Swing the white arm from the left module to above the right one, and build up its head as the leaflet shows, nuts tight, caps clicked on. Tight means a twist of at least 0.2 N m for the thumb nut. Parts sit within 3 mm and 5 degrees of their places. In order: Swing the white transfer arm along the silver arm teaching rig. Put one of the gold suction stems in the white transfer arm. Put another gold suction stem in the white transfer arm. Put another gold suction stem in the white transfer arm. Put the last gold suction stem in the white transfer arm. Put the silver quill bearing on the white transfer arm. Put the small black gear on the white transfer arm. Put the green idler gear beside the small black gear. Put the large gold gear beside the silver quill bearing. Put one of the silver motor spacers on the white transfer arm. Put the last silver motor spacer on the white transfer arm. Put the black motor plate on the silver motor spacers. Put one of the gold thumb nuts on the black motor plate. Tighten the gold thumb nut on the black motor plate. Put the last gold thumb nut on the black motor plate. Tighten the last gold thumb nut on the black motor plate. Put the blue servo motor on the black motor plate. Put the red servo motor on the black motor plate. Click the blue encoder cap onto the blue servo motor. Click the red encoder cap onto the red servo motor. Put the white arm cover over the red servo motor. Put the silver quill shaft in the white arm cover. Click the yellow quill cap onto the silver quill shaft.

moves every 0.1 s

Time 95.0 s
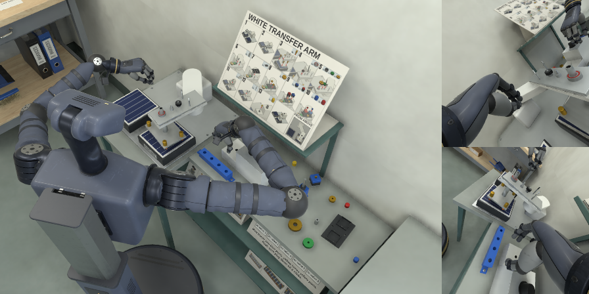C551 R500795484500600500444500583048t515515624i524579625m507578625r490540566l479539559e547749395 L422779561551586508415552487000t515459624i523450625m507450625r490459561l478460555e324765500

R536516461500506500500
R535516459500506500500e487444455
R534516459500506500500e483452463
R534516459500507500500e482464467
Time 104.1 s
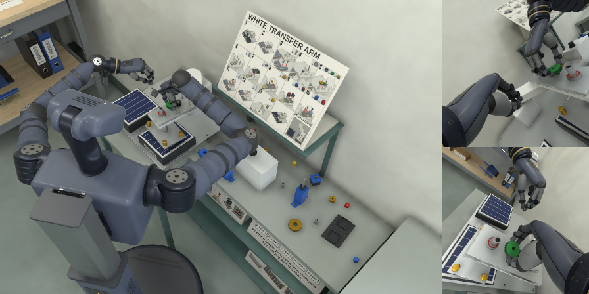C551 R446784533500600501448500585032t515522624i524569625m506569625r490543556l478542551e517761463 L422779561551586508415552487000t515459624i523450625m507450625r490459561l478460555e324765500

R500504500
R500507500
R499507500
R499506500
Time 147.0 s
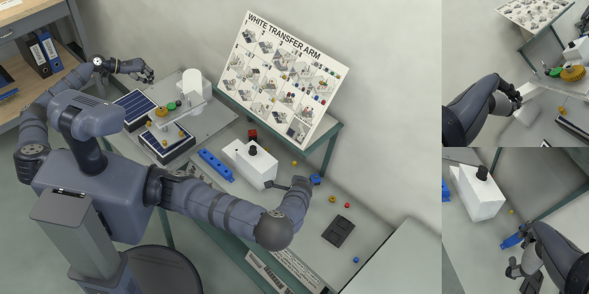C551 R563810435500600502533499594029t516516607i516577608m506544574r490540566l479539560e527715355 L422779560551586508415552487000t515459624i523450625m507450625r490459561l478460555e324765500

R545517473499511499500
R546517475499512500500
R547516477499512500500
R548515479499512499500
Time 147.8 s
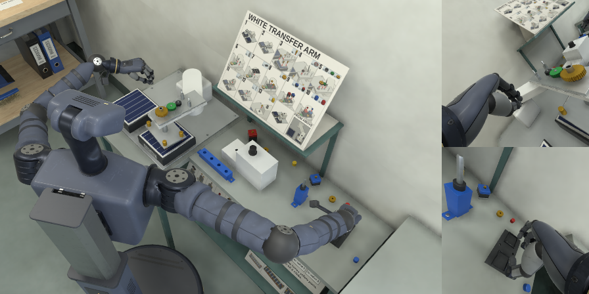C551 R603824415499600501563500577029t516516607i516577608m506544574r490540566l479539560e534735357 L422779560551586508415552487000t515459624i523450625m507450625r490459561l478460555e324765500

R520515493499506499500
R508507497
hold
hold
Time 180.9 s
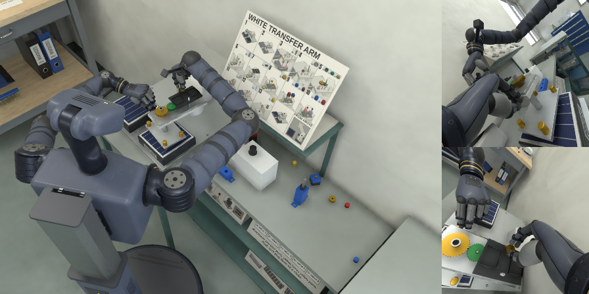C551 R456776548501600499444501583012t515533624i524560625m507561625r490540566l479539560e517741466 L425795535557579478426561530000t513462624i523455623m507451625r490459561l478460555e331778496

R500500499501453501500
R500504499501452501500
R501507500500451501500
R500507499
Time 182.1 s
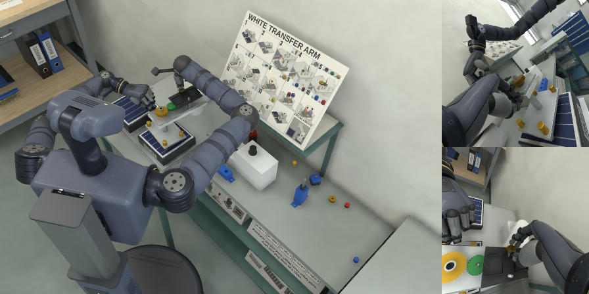C551 R455777548499600500491500600012t515533624i524560625m506561625r490540566l479539560e516736466 L425795535557579478426561530000t513462624i523455623m507451625r490459561l478460555e330779497

R501507499499555499500
R501507498500559499500t499500500
R501507498500560499500
R501507499500561500500
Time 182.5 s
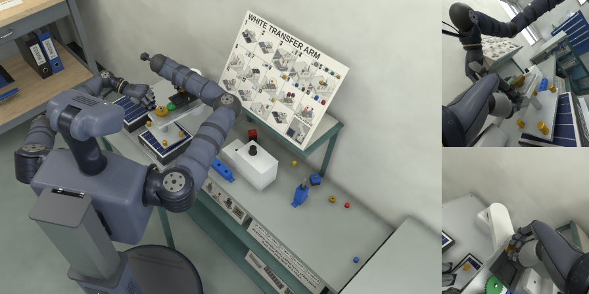C551 R456777548500600500569500572012t515533624i524560625m506561625r490540566l479539560e502733475 L425795535557579478426561530000t513462624i523455623m507451625r490459561l478460555e330778497

R500507499499560500500e444493521
R500504498500530499500m500503503e469478508
R499499498500482499500e514480492
R501498499500451500500 Li502494502
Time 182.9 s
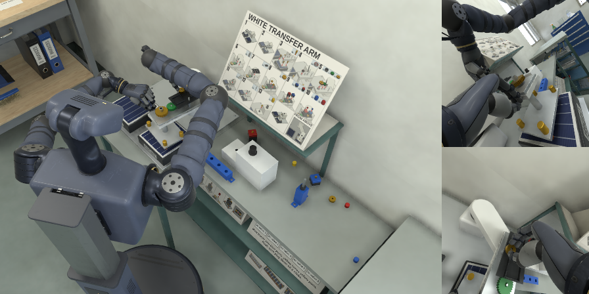C551 R455776548500600499580500561013t515533624i524560625m506562627r490540566l479539560e492727478 L424795535557579478426561530000t513462624i523454623m507451625r490459561l478460555e330778497

R502499499500440501500m500501501
R501500499500440501500
R501499499501441501500m500498498
R501499499501444501500
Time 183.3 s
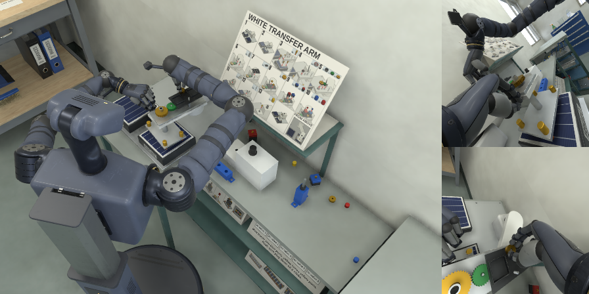C551 R456776548501600499505501600013t515533624i524560625m506562626r490540566l479539560e512730469 L425795535557579478426561530000t513462624i523455623m507451625r490459561l478460555e330778497

R501499499501450501500m500498498
R501499499501454501500
R501499500501455501500
R501500500501455501500
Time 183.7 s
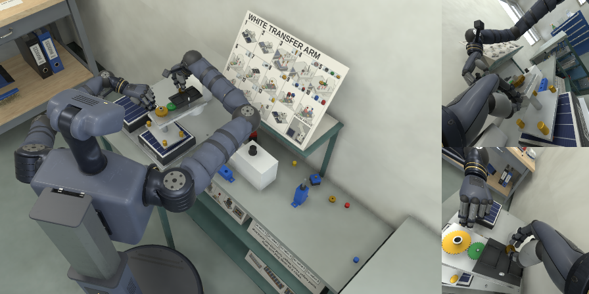C551 R456776548501600499441501580013t515533624i524560625m506561625r490540566l479539560e517737465 L425795535557579478426561530000t513462624i523455623m507451625r490459561l478460555e330778497

R501501500501454501500e488513509 Le500501500
R501504499500453501500e480509515
R500506499500453500500e470507520
R500507499501476500500e485503510
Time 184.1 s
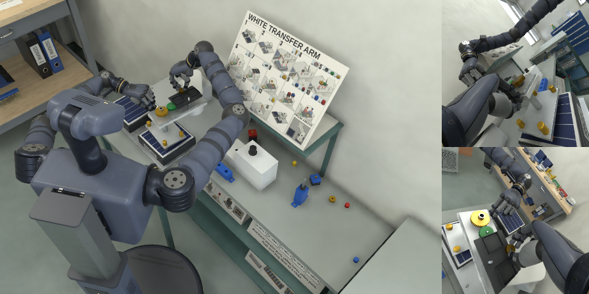C551 R456777548500600500404500528012t515532624i524560625m506558624r490540566l479539560e509741471 L425795535557579478426561530000t513462624i523455623m507451625r490459561l478460555e330778497

R500506499500514500500e512495492
R502506499500539499500m501504502e527489482 L503500497t500497499
R502506499500545500500e526485480
R501506499500544500500t502500500m500504502
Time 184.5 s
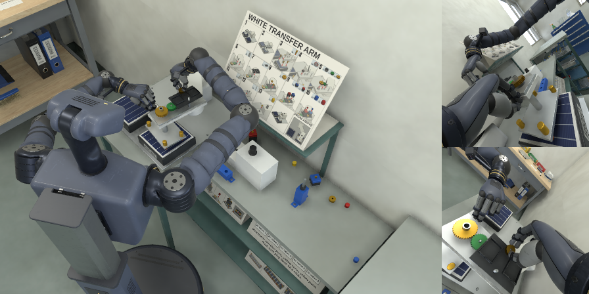C551 R456777548500600500431500572012t514533624i524560625m507559624r490540566l479539560e516736466 L425795535557579478426561530000t513462624i522455622m507451625r490459561l478460555e330778497

R501506498500543500500m500504503
R501506498500543500500e500476496 Li503493503
R501506498500543500500m500505503e492476502
R501506498500546500500t502500501m500505503e484481508
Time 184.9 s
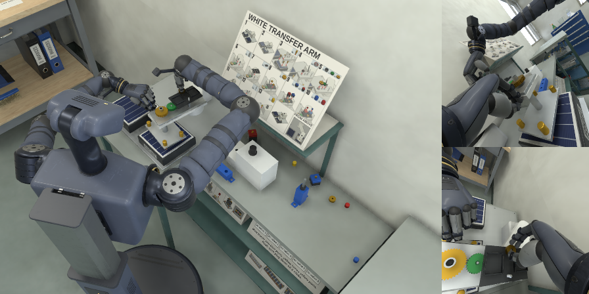C551 R456777548500600500486500599012t515533624i524560625m506560624r490540566l479539560e516726465 L425795535557579478426561530000t513462624i523455623m507451625r490459561l478460555e330778497

R501506499500551500500e475485514
R501506499500555500500e464487520
R501506499499558499500m500504503
R501506499500560499500t501499500m500505504
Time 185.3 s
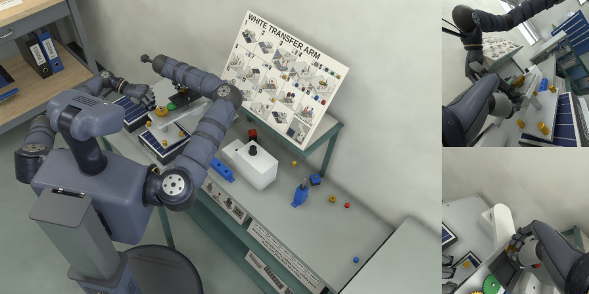C551 R456777548500600500563500578012t516534625i524560625m506560625r490540566l479539560e502721472 L425795535557579478426561530000t513462624i523455623m507451625r490459561l478460555e330778497

R501506499500561499500e446505523
R500506498500553500500e451507518
R500506498500531500500t499500500e470508511
hold
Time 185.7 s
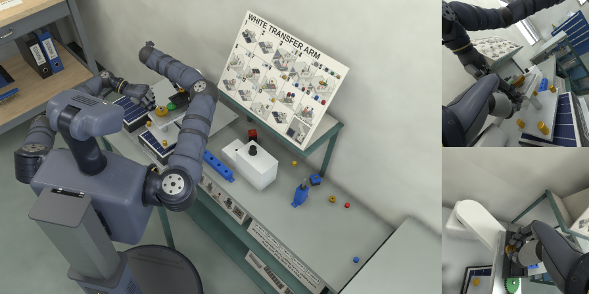C551 R456777548500600500596500528013t516533625i524560625m506561626r490540566l479539560e484722480 L425795535557579478426561530000t513462624i523455623m507451625r490459561l478460555e330778497

R501507499500502500500
hold
hold
R500502499500475500500
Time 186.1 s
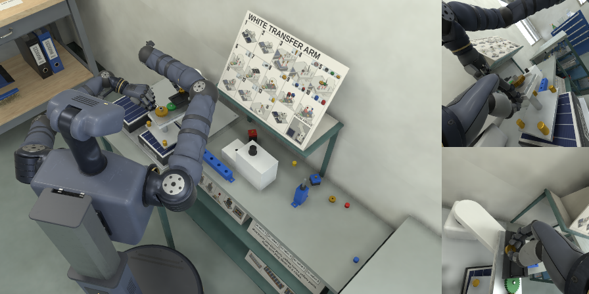C551 R456777548501600500595500531013t515533625i524560625m506561626r490540566l479539560e484722480 L425795535557579478426561530000t513462624i523455623m507451625r490459561l478460555e330778497

R500499499500450500500
R502499499500440501500m501504502e555494478
R502499500500439501500
R500500499501440501500m501501500e548507476
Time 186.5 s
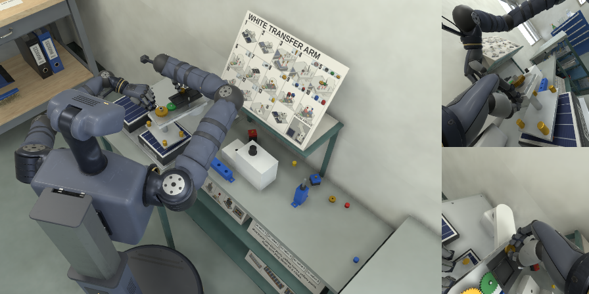C551 R456776548501600498538501592015t515533625i524560625m507565628r490540566l479539560e503721472 L425795535557579478426561530000t513462624i523455623m507451625r490459561l478460555e330778497

R500500499501442501500m500497498e540508477
R501498499501447501500m499496498
R501498499501453502500m499497498e521514488
R501500499501457502500
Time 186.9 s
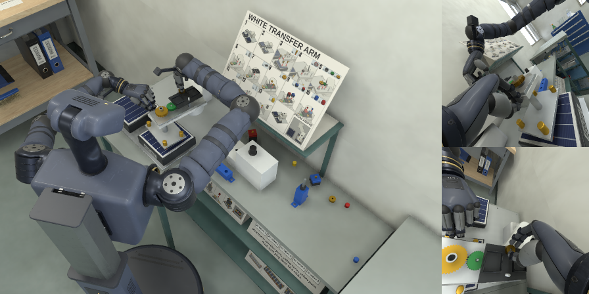C551 R456776548501600499465502594013t515533625i524560625m506561625r490540566l479539560e516725465 L425795535557579478426561530000t513462624i523455623m507451625r490459561l478460555e330778497

R501499499501458501500
R501499499501458501500
R500500500501457501500e490536511
R500504500501453500500e476544520 Le500501499
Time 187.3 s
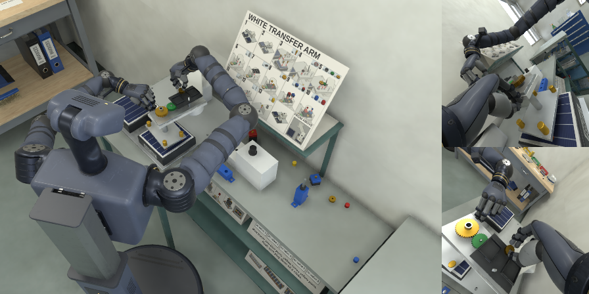C551 R456776548500600500417500556013t515533625i524560625m506561625r490540566l479539560e515737467 L425795535557580478426561530000t513462624i523455623m507451625r490459561l478460555e330778497

R501509499500452500500e465532523
R501508499500482500500e486515508
R501506499500522499500e516503490
R502506499500543499500
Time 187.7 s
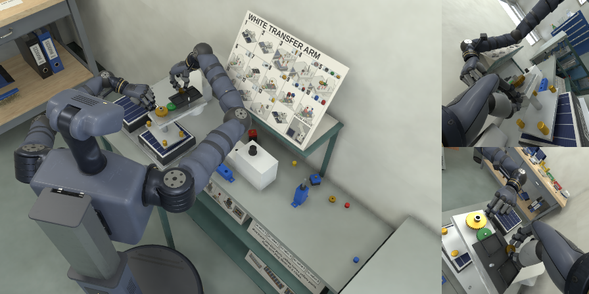C551 R456777548500600500414501550012t514534624i524560625m506561625r490540566l479539560e510745470 L425795535557579478426561530000t513462624i523455622m507451625r490459561l478460555e330778497

R501506499501547500500
R500505499501546500500 Li502493503
R500505499500545500500t502498500e507482495
R500505499500544500500e500480499
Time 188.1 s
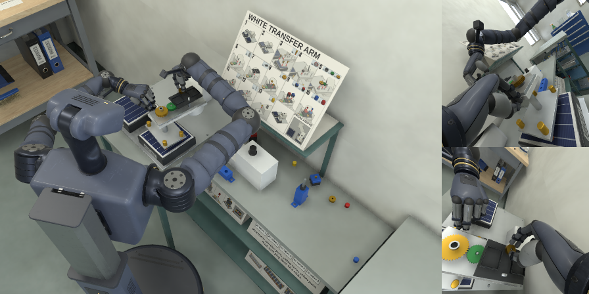C551 R456777548500600499463501593012t513534624i524560625m506561625r490540566l479539560e517740465 L425795535557580478426561530000t513462624i523455623m507451625r490459561l478460555e330778497

R500505499501544500500
R500505499501549500500t503498501
R500505499500555500500t504497501m501499500
R499505499500559499500i500501500e460491524
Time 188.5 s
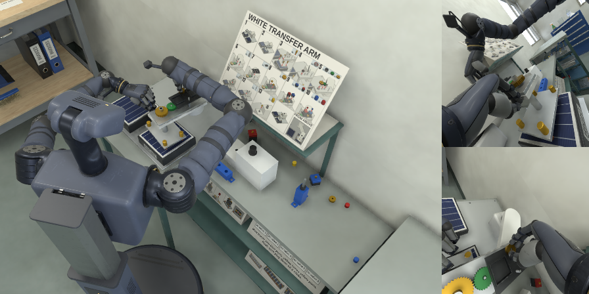C551 R456777548499600499536501593012t514534624i524561625m506561625r490540566l479539560e511734470 L425795534556580478426561530000t513462624i522455623m507451625r490459561l478460555e330779497

R499505500501560499500t504497501e453493525
R499505500501560499500e449497523
R499505499501557498500t504497502e446490519
R499501500501521498500t505497502e477480505
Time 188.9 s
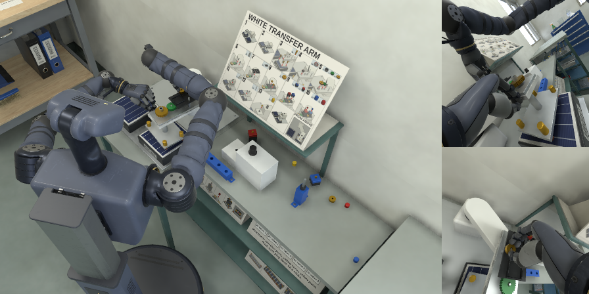C551 R456777548500600499592501538012t514535624i524562625m507563626r490540566l479539560e490730479 L425795534557580478426561530000t513462624i522455623m507451625r490459561l478460555e330778497

R499497501501474499500m499498500 Li503492503
R501496500501447500500t504495501i500499500m499497499
R501497499501440500500
R501498499500440500500t498501500m500497499
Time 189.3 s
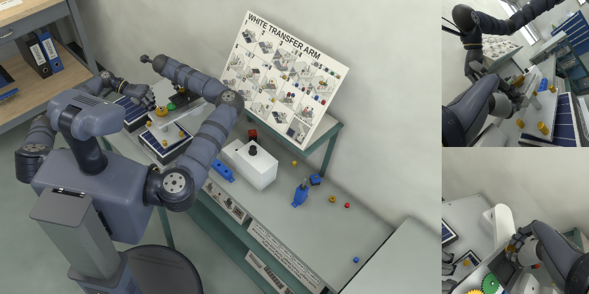C551 R456777548500600499542501591016t519530625i524561626m506560625r490540566l479539560e504728473 L425795535557580478426561530000t513462624i523455622m507451625r490459561l478460555e330778497

R500499499500441500500t497502499m500499500e540511477
R501499499501446501500m500501500
R501499499501451501500
R502499500501454501500t499501500
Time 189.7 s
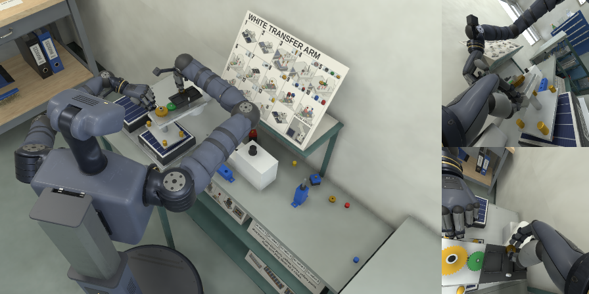C551 R455776548501600499466501594013t516532624i524561626m506561625r490540566l479539560e516733466 L425795535557580478426561530000t513462624i523455622m507451625r490459561l478460555e330778497

R501499500501455501500
R501500500501455501500
R501501499500455501500e486512511 Li502493503e500501500
R501505499500453500500
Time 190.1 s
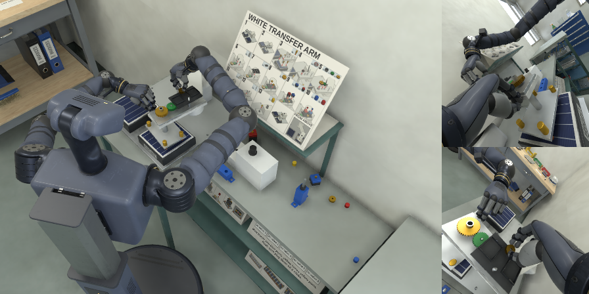C551 R456777548500600499416501554013t515533625i524561625m506561625r490540566l479539560e515740467 L425795535557579478426561530000t513462624i523455623m507451625r490459561l478460555e330778497

R500507500501454500500e470507520
R500506499500483500500e489499506
R501506499500522500500t499500500e519488487
R502506499500542499500m501503502e529483479
